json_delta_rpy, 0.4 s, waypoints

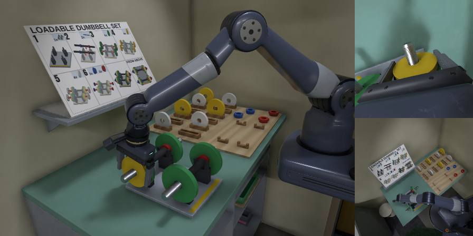R 518 412 79, 21 1 -98, 98 0 21, 101. Base. Camera 29 863 517, 53 -76 -37, -83 -56 -3

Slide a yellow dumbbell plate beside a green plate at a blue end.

{"arm": {"position": {"x": 0.0, "y": -8.2, "z": 2.5}, "rotation": {"roll": -0.1, "pitch": -0.1, "yaw": 0.0}, "grip": 0.84}, "base": {"forward": 0.0, "left": 0.1, "turn_left": 0.0}}
